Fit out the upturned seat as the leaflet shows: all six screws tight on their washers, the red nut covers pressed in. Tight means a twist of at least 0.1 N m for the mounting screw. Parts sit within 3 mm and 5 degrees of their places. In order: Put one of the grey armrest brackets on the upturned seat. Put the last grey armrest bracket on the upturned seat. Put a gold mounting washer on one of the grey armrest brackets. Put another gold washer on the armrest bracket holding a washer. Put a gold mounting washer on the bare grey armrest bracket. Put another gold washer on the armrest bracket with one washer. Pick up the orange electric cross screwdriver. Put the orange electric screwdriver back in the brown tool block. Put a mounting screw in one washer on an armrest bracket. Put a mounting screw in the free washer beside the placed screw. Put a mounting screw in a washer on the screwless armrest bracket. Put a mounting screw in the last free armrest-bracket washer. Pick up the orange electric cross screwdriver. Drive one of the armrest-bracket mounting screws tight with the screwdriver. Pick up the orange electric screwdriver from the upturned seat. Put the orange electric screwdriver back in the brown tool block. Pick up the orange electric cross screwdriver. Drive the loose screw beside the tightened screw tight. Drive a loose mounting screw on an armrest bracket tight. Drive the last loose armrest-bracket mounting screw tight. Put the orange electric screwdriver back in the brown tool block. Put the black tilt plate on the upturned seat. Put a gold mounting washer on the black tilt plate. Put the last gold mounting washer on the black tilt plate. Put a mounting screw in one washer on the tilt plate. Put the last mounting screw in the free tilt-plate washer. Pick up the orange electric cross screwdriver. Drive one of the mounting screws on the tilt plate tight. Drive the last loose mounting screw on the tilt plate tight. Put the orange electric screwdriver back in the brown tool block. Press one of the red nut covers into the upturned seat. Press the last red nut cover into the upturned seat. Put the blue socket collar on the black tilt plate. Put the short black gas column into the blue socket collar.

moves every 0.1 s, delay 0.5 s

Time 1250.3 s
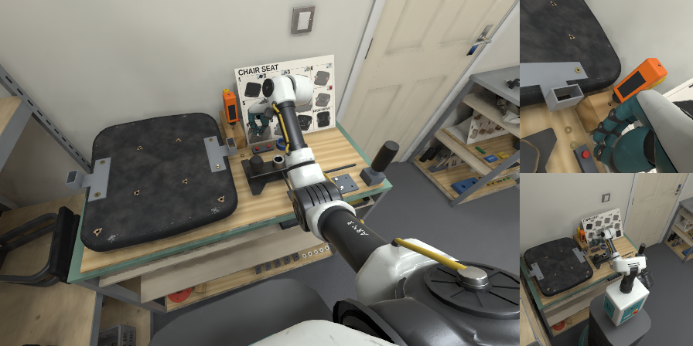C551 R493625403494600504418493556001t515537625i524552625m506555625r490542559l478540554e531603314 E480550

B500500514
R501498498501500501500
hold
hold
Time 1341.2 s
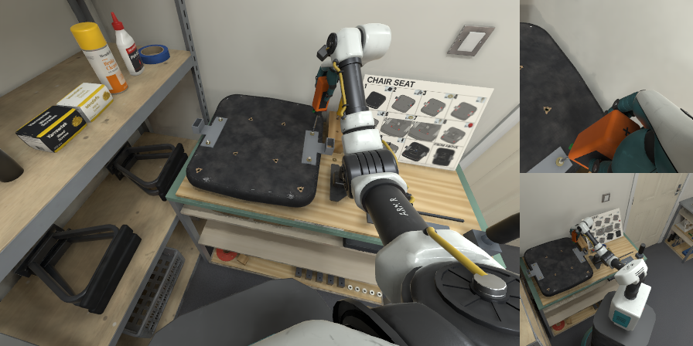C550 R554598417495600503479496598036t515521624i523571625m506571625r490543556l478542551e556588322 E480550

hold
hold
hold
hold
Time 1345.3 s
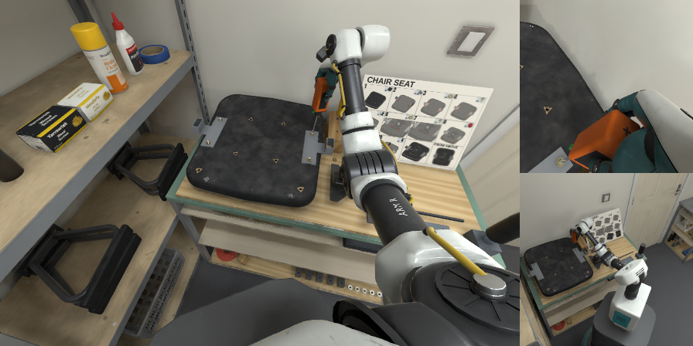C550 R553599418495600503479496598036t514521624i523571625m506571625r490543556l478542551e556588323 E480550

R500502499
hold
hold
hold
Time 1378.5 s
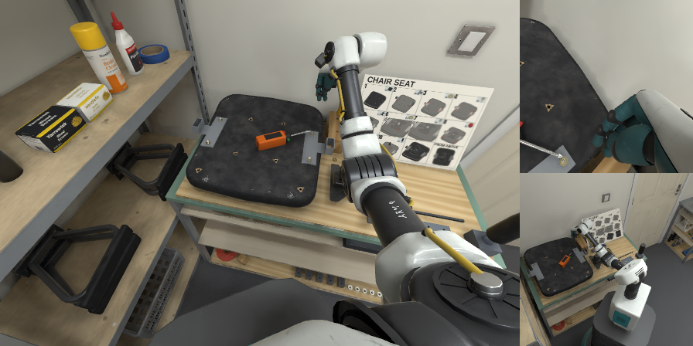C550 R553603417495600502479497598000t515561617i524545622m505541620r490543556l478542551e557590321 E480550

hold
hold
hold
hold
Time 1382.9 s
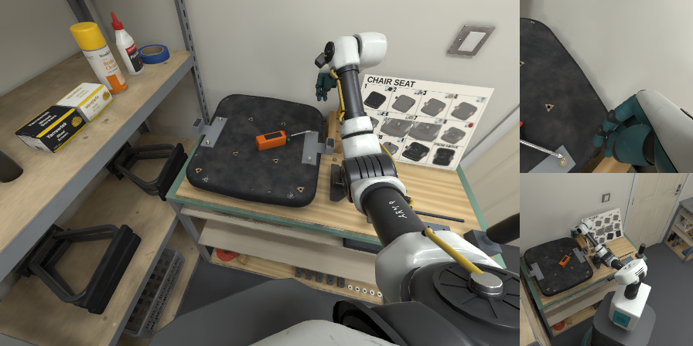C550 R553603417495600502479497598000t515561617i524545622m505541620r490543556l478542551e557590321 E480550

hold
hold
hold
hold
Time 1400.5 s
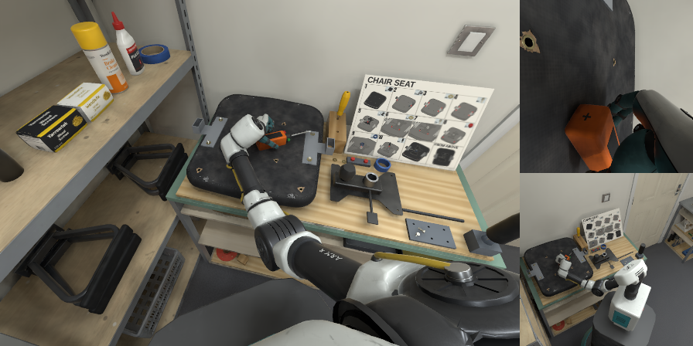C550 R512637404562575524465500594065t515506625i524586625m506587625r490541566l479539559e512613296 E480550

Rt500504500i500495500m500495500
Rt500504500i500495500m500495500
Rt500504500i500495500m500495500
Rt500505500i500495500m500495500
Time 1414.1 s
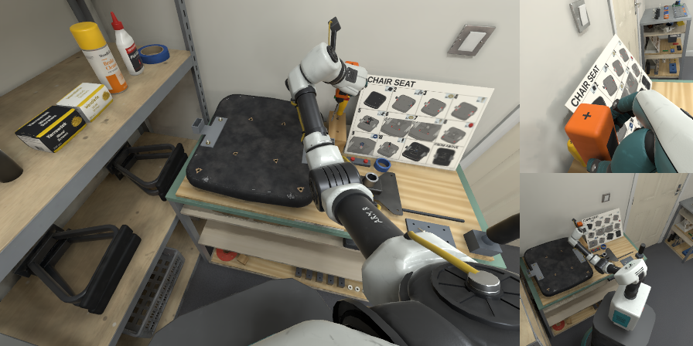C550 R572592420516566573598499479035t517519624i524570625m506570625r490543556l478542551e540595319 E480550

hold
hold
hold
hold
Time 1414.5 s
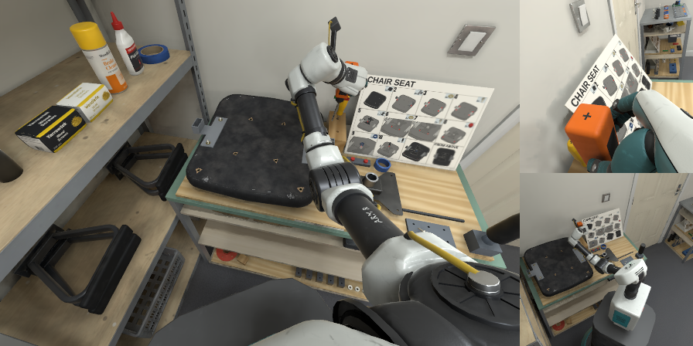C550 R572592420516566573598499479035t516519624i524570625m506570625r490543556l478542551e540595319 E480550

hold
hold
hold
hold
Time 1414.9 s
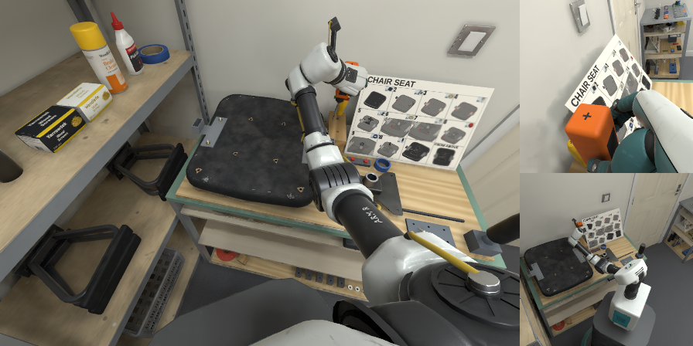C550 R572592420516566573598499479035t516519624i524570625m506570625r490543556l478542551e540595319 E480550

Rt502534489
hold
hold
hold
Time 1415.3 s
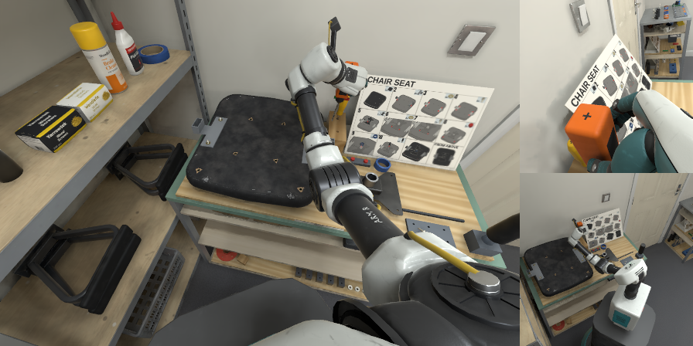C550 R572592420516566573598499479035t516519624i524570625m506570625r490543556l478542551e540595319 E480550

hold
hold
hold
hold
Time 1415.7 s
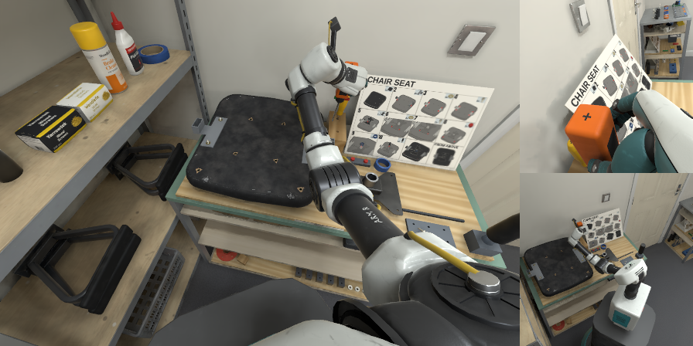C550 R572592420516566573598499479035t515519624i524570625m506570625r490543556l478542551e540595319 E480550

hold
hold
hold
hold
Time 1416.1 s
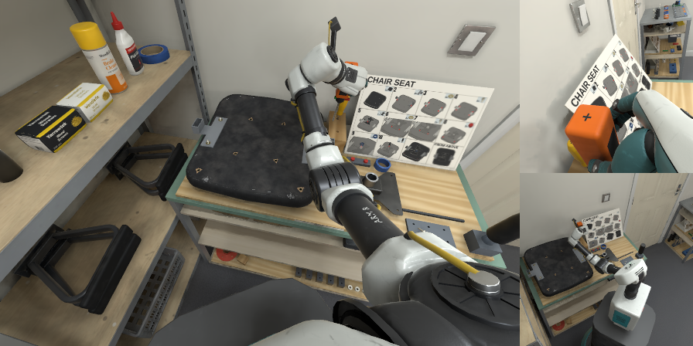C550 R572592420516566573598499479035t515519624i524570625m506570625r490543556l478542551e540595319 E480550

hold
hold
hold
hold
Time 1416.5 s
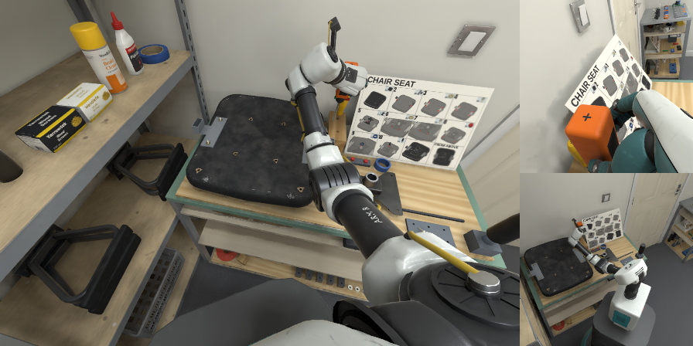C550 R572592420516566573598499479035t515519624i524570625m506570625r490543556l478542551e540595319 E480550

hold
hold
hold
R502499499
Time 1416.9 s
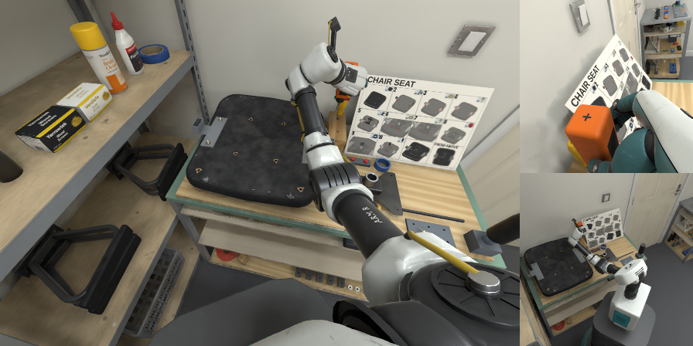C550 R572592420516566573598499479035t515519624i524570625m506570625r490543556l478542551e540595319 E480550

R506502500
R511507501
R515510502
R516512503500500499500
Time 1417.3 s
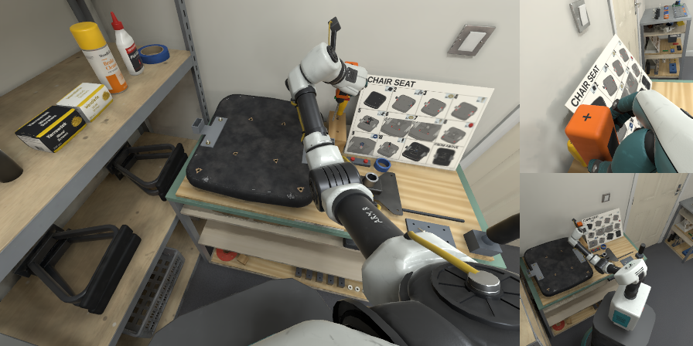C550 R572592420516566573598499479035t515519624i524570625m506570625r490543556l478542551e540595319 E480550

R515513503
R510514501
R505514499
R500511499t505534489
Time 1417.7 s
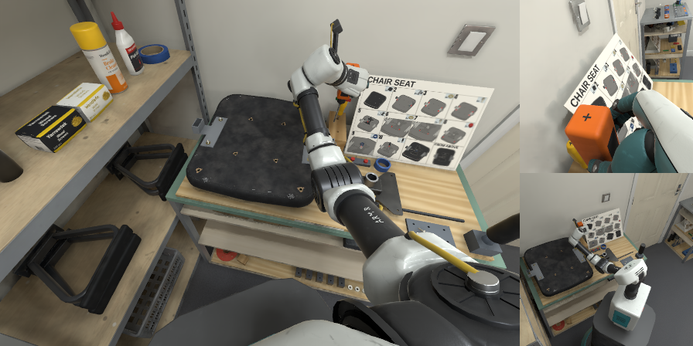C550 R574594421516566573598499479035t515519624i524570625m506570625r490543556l478542551e542596319 E480550

R499506499
R498502498
hold
R499497498
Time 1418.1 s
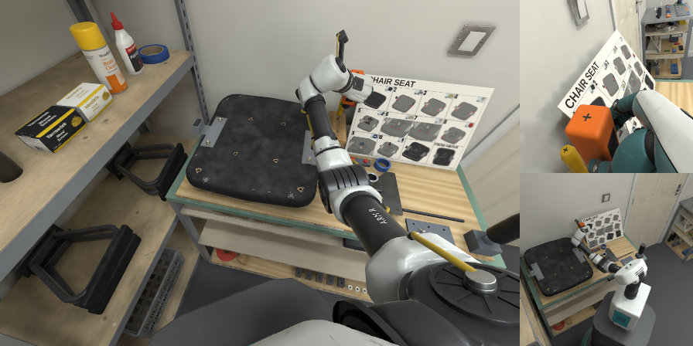C550 R580600423517566573598499479035t515519624i524570625m506570625r490543556l478542551e545596318 E480550

hold
hold
hold
hold
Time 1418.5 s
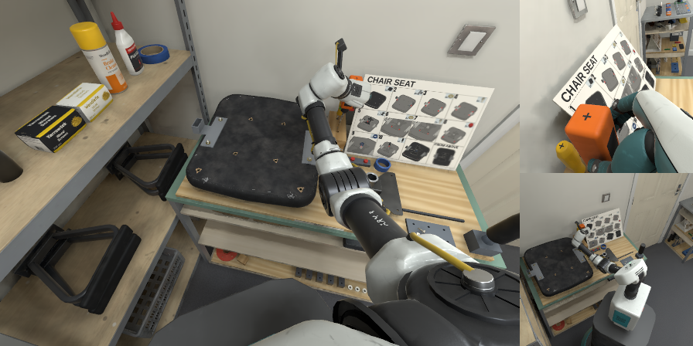C550 R580605423517566573598499479035t516519624i524570625m506570625r490543556l478542551e546598317 E480550

hold
hold
hold
hold
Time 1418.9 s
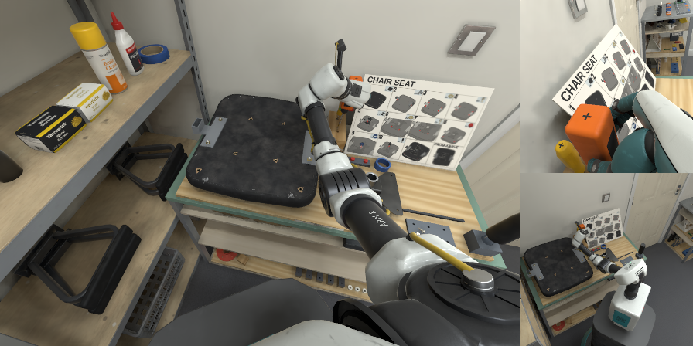C550 R580605423517566573598499479035t516519624i524570625m506570625r490543556l478542551e546598317 E480550

hold
hold
hold
hold
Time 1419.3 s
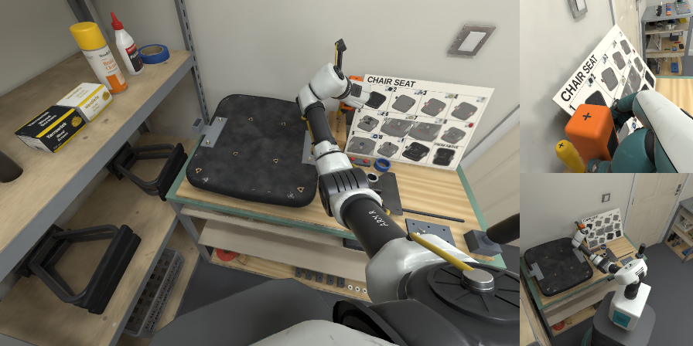C550 R580605423517566573598499479035t516519624i524570625m506570625r490543556l478542551e546598317 E480550

hold
hold
Rt503534489i498483496m499482492
hold
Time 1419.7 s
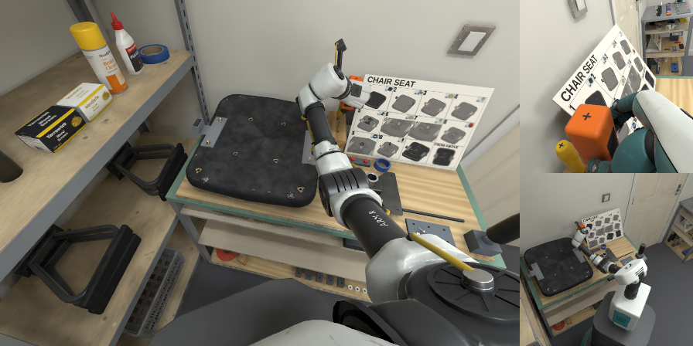C550 R580605423517566573598499479035t516519624i524570625m506570625r490543556l478542551e546598317 E480550

hold
hold
hold
hold
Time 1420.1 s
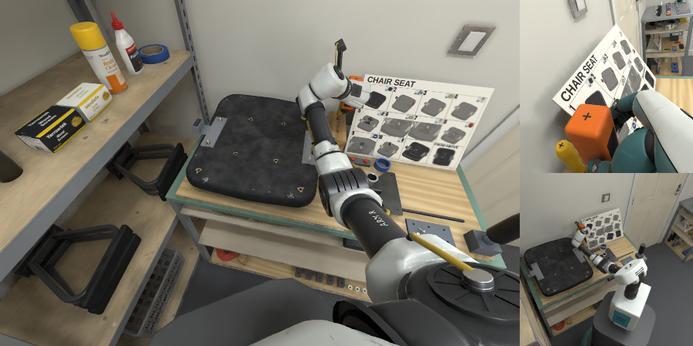C550 R580605423517566573598499479035t516519624i524570625m506570625r490543556l478542551e546598317 E480550

hold
hold
hold
hold
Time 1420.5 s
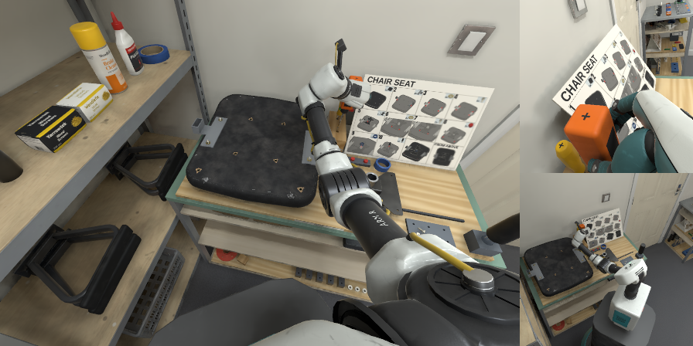C550 R580605423517566573598499479035t516519624i524570626m506570625r490543556l478542551e546598317 E480550

hold
hold
hold
hold
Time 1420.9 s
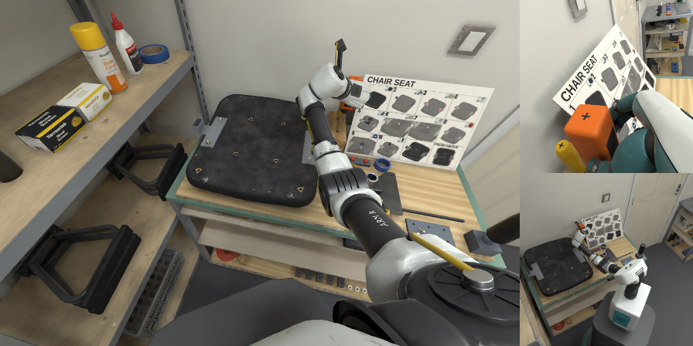C550 R580605423517566573598499479035t516519624i524570626m506570625r490543556l478542551e546598317 E480550

hold
hold
hold
hold
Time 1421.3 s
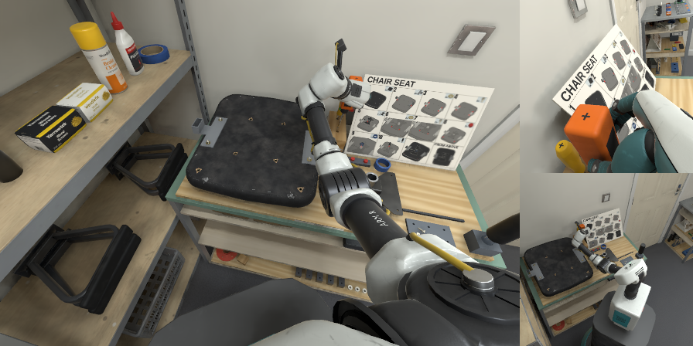C550 R580605423517566573598499479035t516519624i524570626m506570625r490543556l478542551e546598317 E480550

hold
hold
hold
hold
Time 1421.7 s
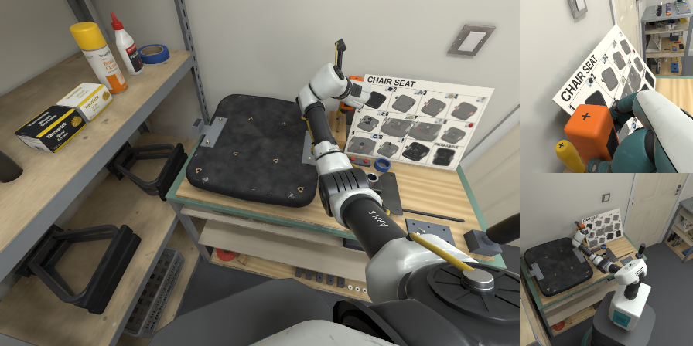C550 R580605423517566573598499479035t516519624i524570626m506570625r490543556l478542551e546598317 E480550

Rt502534489m499483493
hold
hold
hold
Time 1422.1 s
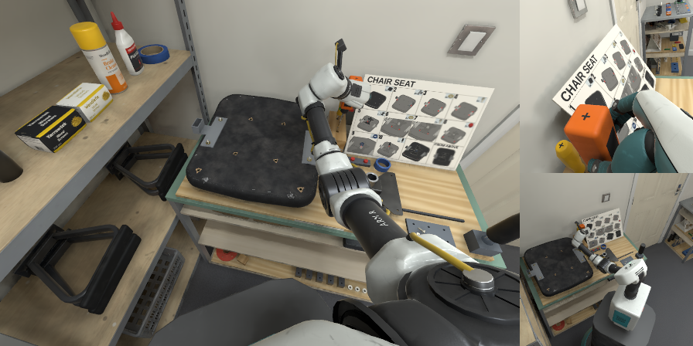C550 R580605423517566573598499479035t516519624i524570626m506570625r490543556l478542551e546598317 E480550

hold
hold
hold
hold
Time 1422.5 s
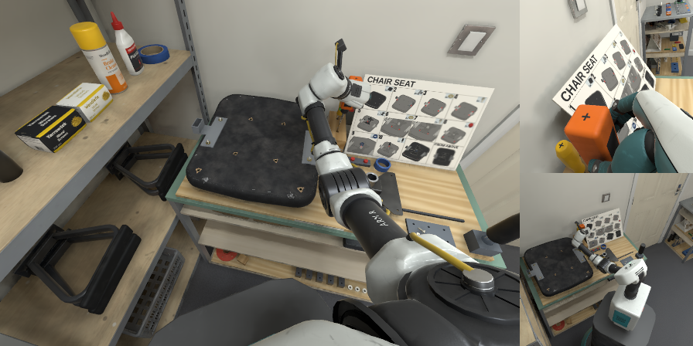C550 R580605423517566573598499479035t515519624i524570626m505570625r490543556l478542551e546598317 E480550

hold
hold
hold
hold
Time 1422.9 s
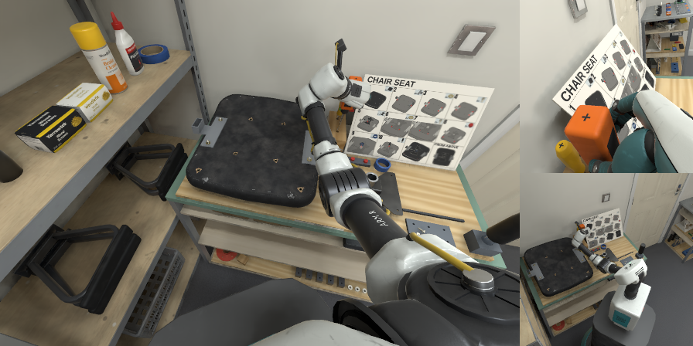C550 R580605423517566573598499479035t514519624i524570626m505570625r490543556l478542551e546598317 E480550

hold
hold
hold
hold
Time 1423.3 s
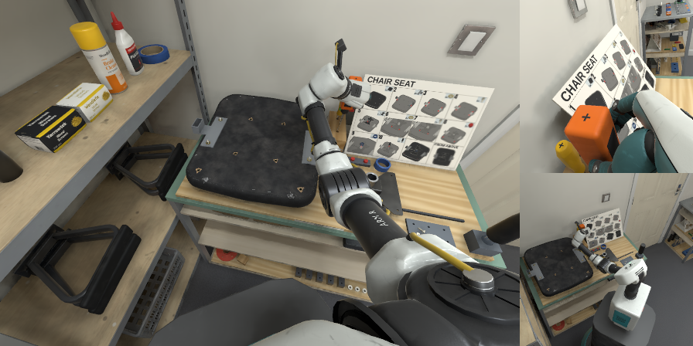C550 R580605423517566573598499479035t514519624i524570626m505570625r490543556l478542551e546598317 E480550

R500497498
R501498497
R501499497
R501500498
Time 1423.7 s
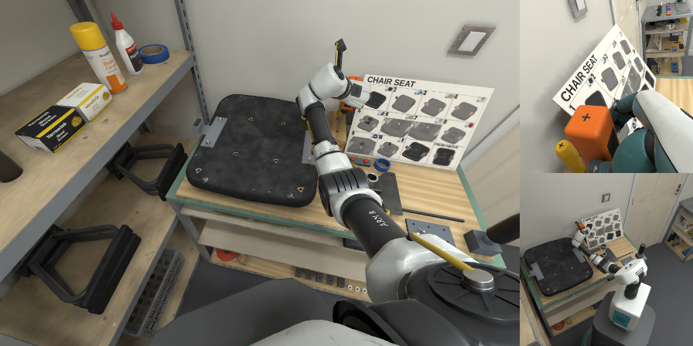C550 R580605423517566573598499479035t514519624i524570626m505570625r490543556l478542551e546598317 E480550

R500501498
R499502498
R499503498
R499503498
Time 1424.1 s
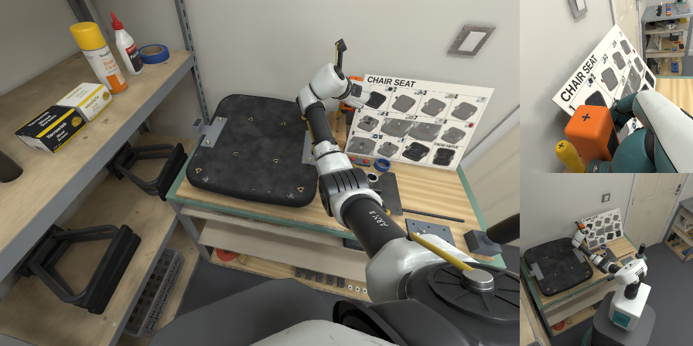C550 R581605423517566573598499479035t514519624i524570626m505570625r490543556l478542551e546598317 E480550

R499503498
R499503499
R499503499
hold
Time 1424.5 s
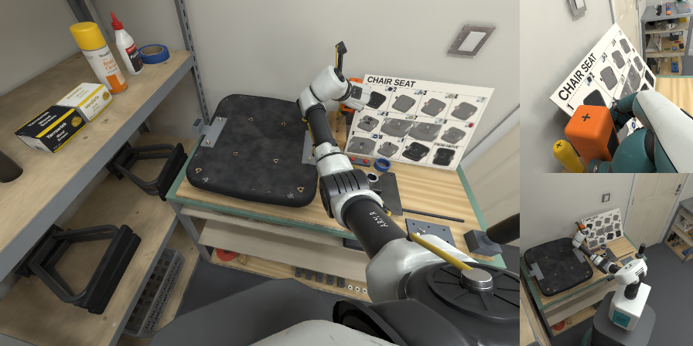C550 R581606423517566573598499479035t514519624i524570626m505570625r490543556l478542551e546598317 E480550

hold
R500497498
hold
hold
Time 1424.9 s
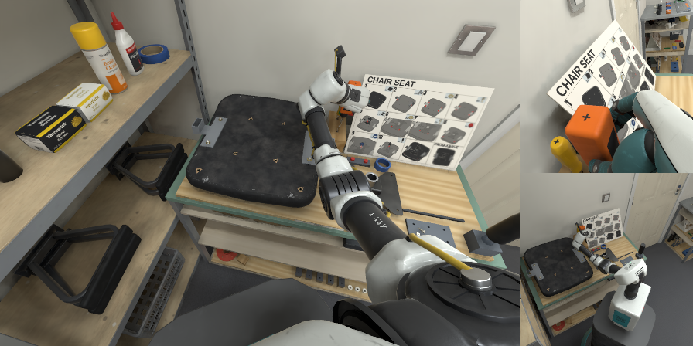C550 R581609423517566573598499479035t514519624i524570626m505570625r490543556l478542551e546599316 E480550

Rt504534489i498482495
hold
hold
hold
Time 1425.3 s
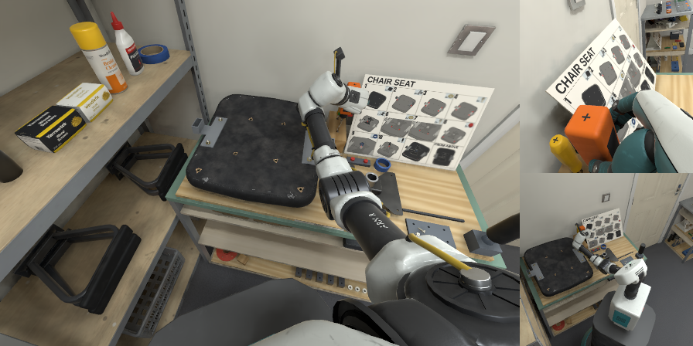C550 R581610423517566573598499479035t514519624i524570626m505570625r490543556l478542551e546599316 E480550

hold
hold
hold
hold
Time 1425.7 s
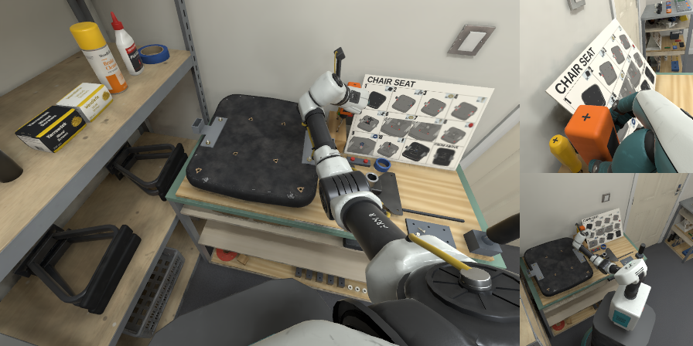C550 R581610423517566573598499479035t514519624i523570626m505570625r490543556l478542551e546599316 E480550

hold
hold
hold
hold
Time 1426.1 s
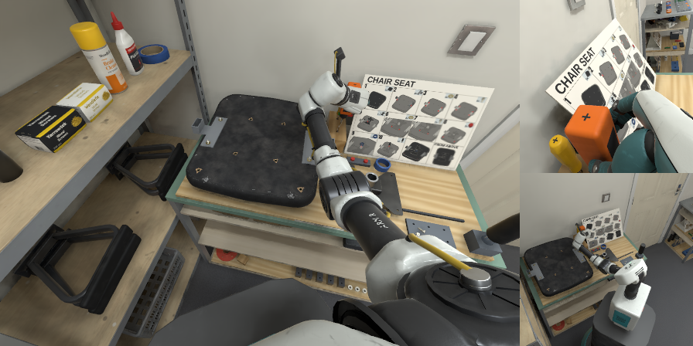C550 R581610423517566573598499479035t514519624i523570626m505570625r490543556l478542551e546599316 E480550

hold
hold
hold
hold
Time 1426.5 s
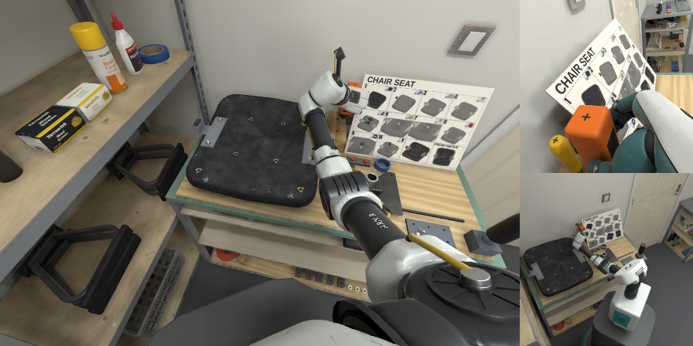C550 R581610423517566573598499479035t514519624i523570626m505570625r490543556l478542551e546599316 E480550

hold
hold
hold
hold
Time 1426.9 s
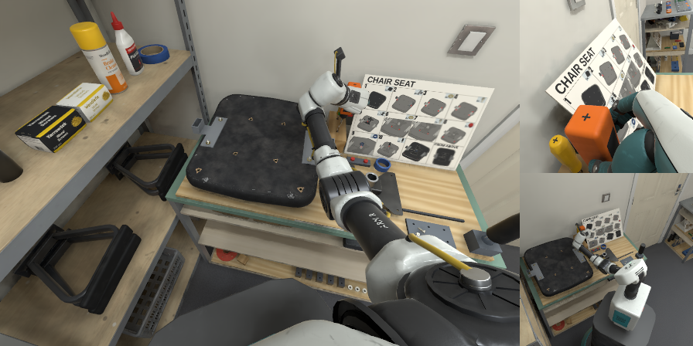C550 R581610423517566573598499479035t514519624i523570626m505570625r490543556l478542551e546599316 E480550

hold
hold
hold
hold
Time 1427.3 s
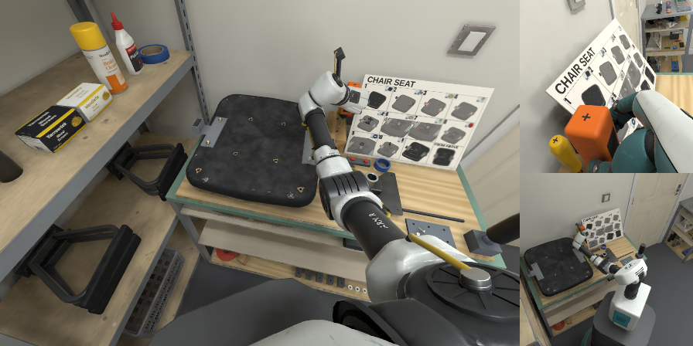C550 R581610423517566573598499479035t514519624i523570626m505570625r490543556l478542551e546599316 E480550

hold
hold
hold
hold
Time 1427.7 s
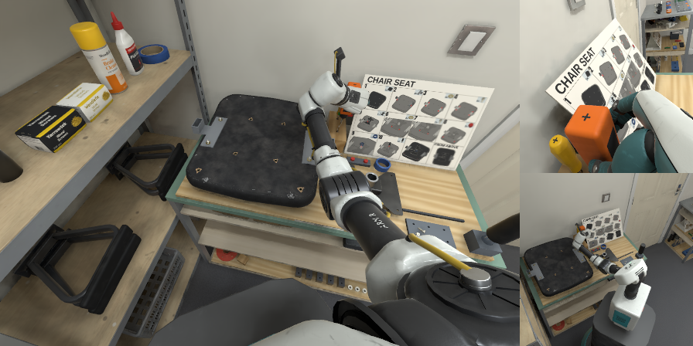C550 R581610423517566573598499479035t514519624i523570626m505570625r490543556l478542551e546599316 E480550

hold
hold
hold
hold
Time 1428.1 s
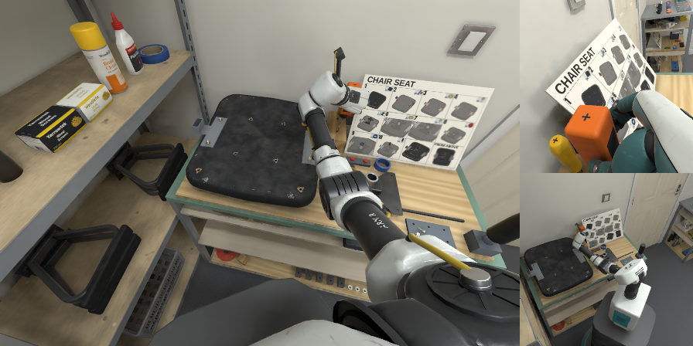C550 R581610423517566573598499479035t514519624i523570626m505570625r490543556l478542551e546599316 E480550

hold
hold
hold
hold
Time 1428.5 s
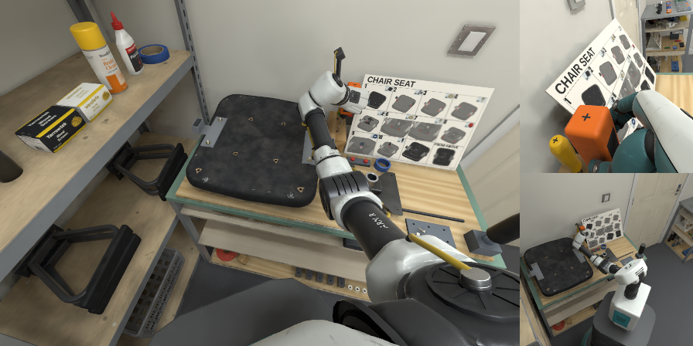C550 R581610423517566573598499479035t514519624i523570626m505570625r490543556l478542551e546599316 E480550

hold
hold
hold
hold
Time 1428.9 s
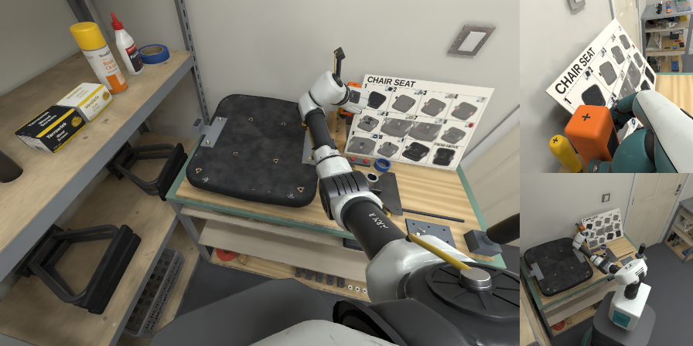C550 R581610423517566573598499479035t514519624i523570626m505570625r490543556l478542551e546599316 E480550

hold
hold
hold
R499499498
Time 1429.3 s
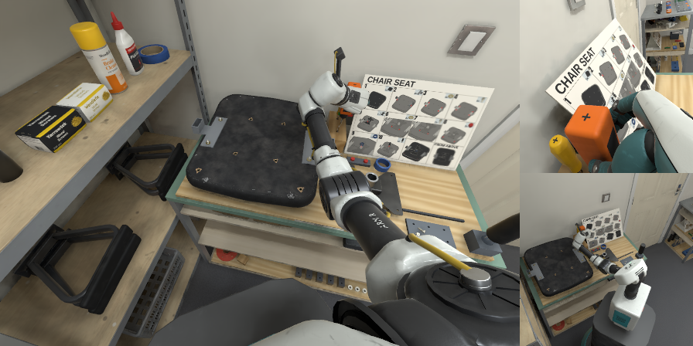C550 R581610423517566573598499479035t514519624i523570626m505570625r490543556l478542551e546599316 E480550

R499502497
R499504497
R499503498
R499503498
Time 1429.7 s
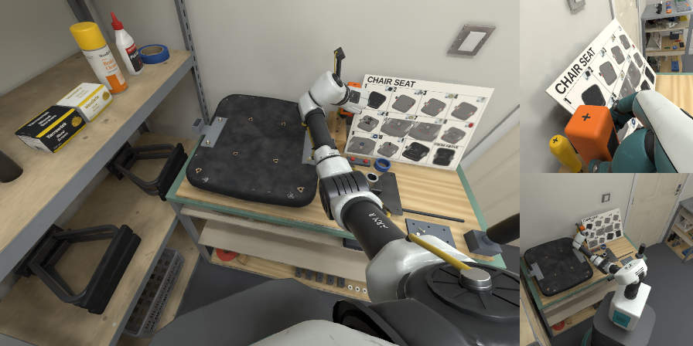C550 R581610423517566573598499479035t514519624i523570626m505570625r490543556l478542551e546599316 E480550

R499504498
R499504498
R500503498
R500503498
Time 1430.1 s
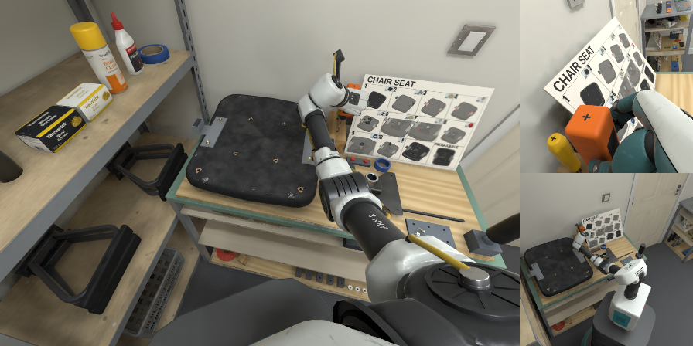C550 R581611423517566573598499479035t515519624i523570626m505570625r490543556l478542551e546600316 E480550

R500503498
R499503499
R499503498
R499502498
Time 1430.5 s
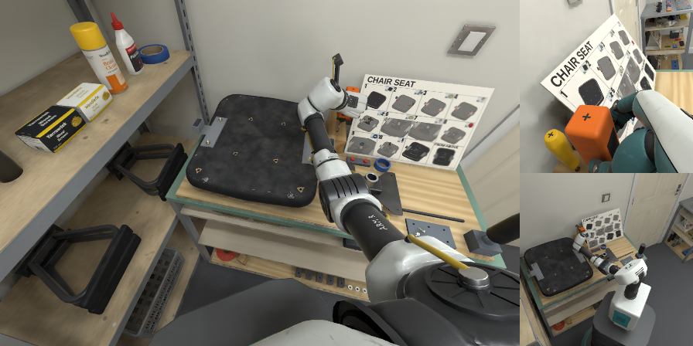C550 R581614423517566573598499479035t515519624i523570626m505570625r490543556l478542551e546600315 E480550

R500502498
R500503498
R500503498
R500503498
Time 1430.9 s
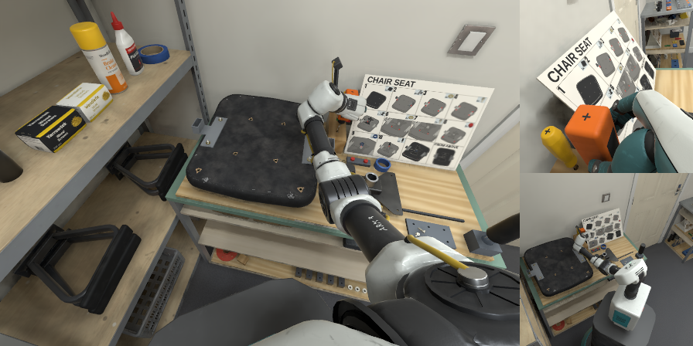C550 R581617423517566573598499479035t515519624i523570626m505570625r490543556l478542551e546601315 E480550

R500502498
R499502498
R499502499
R499502499
